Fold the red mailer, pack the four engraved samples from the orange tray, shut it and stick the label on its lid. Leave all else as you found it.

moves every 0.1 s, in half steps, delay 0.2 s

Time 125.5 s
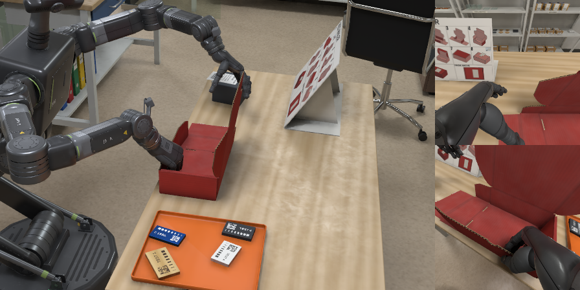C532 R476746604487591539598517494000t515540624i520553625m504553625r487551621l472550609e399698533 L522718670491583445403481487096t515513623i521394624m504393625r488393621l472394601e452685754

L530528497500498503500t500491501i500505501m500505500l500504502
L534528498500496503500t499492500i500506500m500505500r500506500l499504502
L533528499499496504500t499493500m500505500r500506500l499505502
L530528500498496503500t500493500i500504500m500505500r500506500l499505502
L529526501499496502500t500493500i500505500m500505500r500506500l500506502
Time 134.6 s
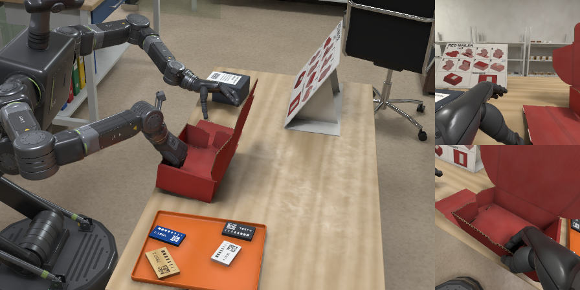C532 R478739603471585544593536493000t516541624i521553625m504552625r487550621l472550609e405695537 L517746687538565434410541488096t515511623i521396625m504395625r487395622l472396603e435711779

R497502500500498497500 L491500461
R492518501497500488500 L491490468498502503500
R484536505495500476500 L491480471492504507500e514484488
R479546504493500472500 L495466474490504510500t502501500
R482542507494500475500 L490456463490502510500t503501500
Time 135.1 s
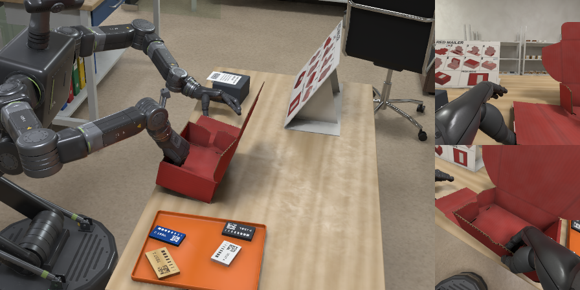C532 R477741603474586543594533493000t515541624i520554625m504553625r487550621l472550609e402696535 L517747678536565433409540490096t514511623i521396625m504395625r487395622l472396603e439711775

R489528504496500485500 L487452453487498510500
R495514504 L483458445486496512500
L482476437485496514500e530496463
L483498430484498515500t502499500e533506455
L489512422481500518500
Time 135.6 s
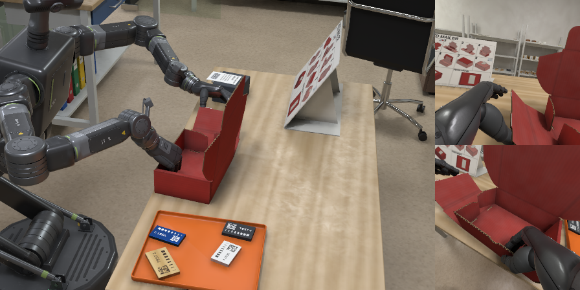C532 R476747604488591540598517492000t515541624i520554625m504552625r487549621l472550609e398698533 L514737667530560426406530486096t514511623i521396625m504395625r487395622l472396603e444707769

L496516422480500517500t510501500
L501512446t510501500
L501508476t507500500
Lt504498500
L499498502498498499500t503497501
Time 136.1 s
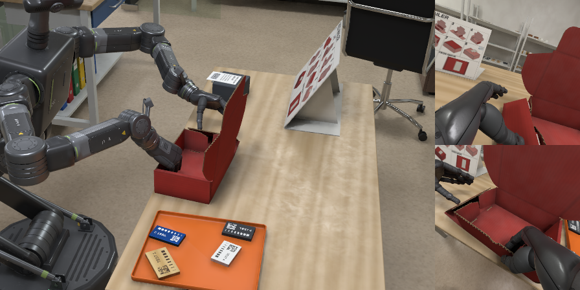C532 R476747604488591540598517492000t515541624i520553625m504552625r487549621l472550609e398698533 L512739652523554419403517484096t519510623i521396625m504395625r487395622l472396603e450711760

hold
Lt500498501
Lt498499500
Lt496499500
Lt495499500
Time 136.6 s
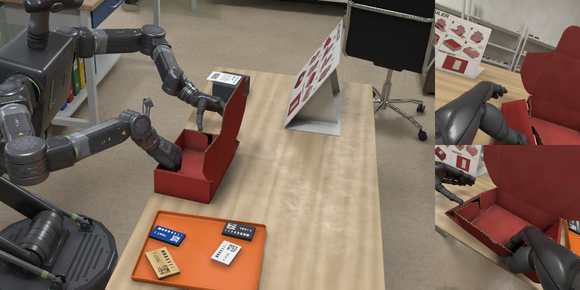C532 R476747604488591540598517492000t515541624i520554625m504552625r487549621l472550609e398698533 L512739652524553419403517483096t521508624i521396625m504395625r487395622l472396603e450711760

Lt495499500
Lt496500500
Lt496500500
L500500500500500500500
hold
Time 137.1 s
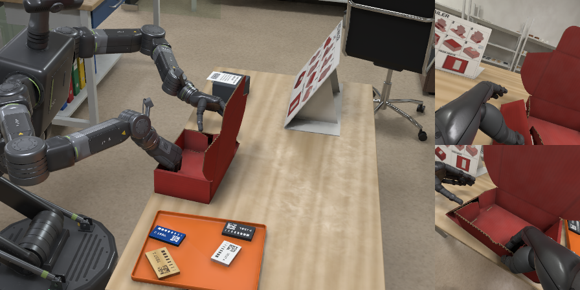C532 R476747604488591540598517492000t515541624i520554625m504552625r487549621l472550609e398698533 L512739652524553419403517483096t516507624i521396625m504395625r487395622l472396603e450711760

Lt498500499
hold
hold
Lt500499500
Lt500499501
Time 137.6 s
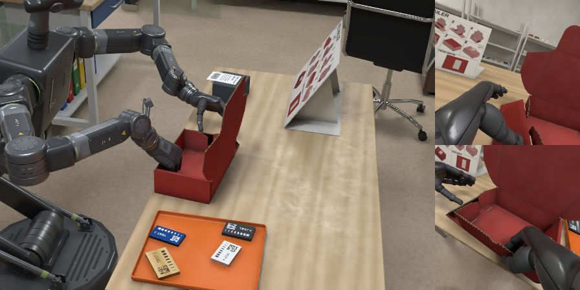C532 R476747604488591540598517492000t515541624i520554625m504552625r487549621l472550609e398698533 L512739652523553419403517483096t514507623i521396625m504395625r487395622l472396603e450711760

hold
hold
Lt501499500
Lt501500500
hold
hold
